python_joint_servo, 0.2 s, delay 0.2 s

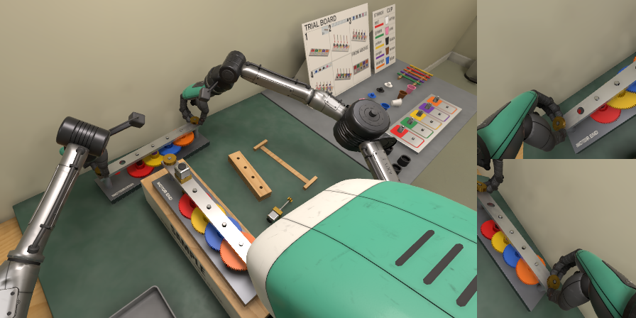R joints 129 31 -96 66 96 -63 10, 735 -127 92, 0 0 -100, 90 43 0, 21, tips 15 29 124, 24 65 126, 7 64 126, -10 40 63, -21 39 57. L joints 123 38 -85 82 70 -79 48, 703 163 92, -1 1 -100, -100 -7 1, 19, tips 16 -29 124, 23 -64 125, 6 -64 125, -10 -40 63, -21 -39 57. Torso joints 84. Base. Camera 201 189 621, 48 -46 -75, -62 -78 8
right.servo_j([2.246, 0.540, -1.677, 1.145, 1.683, -1.092, 0.178])
right.gripper.move(0.021)
right.move_thumb(0.015, 0.029, 0.124)
right.move_index(0.024, 0.065, 0.126)
right.move_middle(0.007, 0.064, 0.126)
right.move_ring(-0.010, 0.040, 0.063)
right.move_little(-0.021, 0.039, 0.057)
left.servo_j([2.143, 0.657, -1.476, 1.428, 1.221, -1.386, 0.845])
left.gripper.move(0.019)
left.move_thumb(0.016, -0.029, 0.124)
left.move_index(0.023, -0.064, 0.125)
left.move_middle(0.006, -0.064, 0.125)
left.move_ring(-0.010, -0.040, 0.063)
left.move_little(-0.021, -0.039, 0.057)
torso.move(0.084)
base.move(0.000, 0.000, 0.000)

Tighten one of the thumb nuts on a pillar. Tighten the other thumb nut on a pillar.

right.servo_j([2.375, 0.397, -1.887, 1.185, 1.429, -1.277, 1.093])
right.gripper.move(0.005)
right.move_thumb(0.017, 0.046, 0.119)
right.move_index(0.023, 0.057, 0.123)
right.move_middle(0.006, 0.055, 0.122)
right.move_ring(-0.010, 0.040, 0.059)
right.move_little(-0.021, 0.040, 0.053)
left.servo_j([2.025, 0.675, -1.306, 1.217, 1.655, -1.263, -0.207])
left.gripper.move(0.005)
left.move_thumb(0.016, -0.046, 0.119)
left.move_index(0.022, -0.055, 0.123)
left.move_middle(0.006, -0.057, 0.122)
left.move_ring(-0.010, -0.040, 0.059)
left.move_little(-0.021, -0.039, 0.053)
torso.move(0.085)
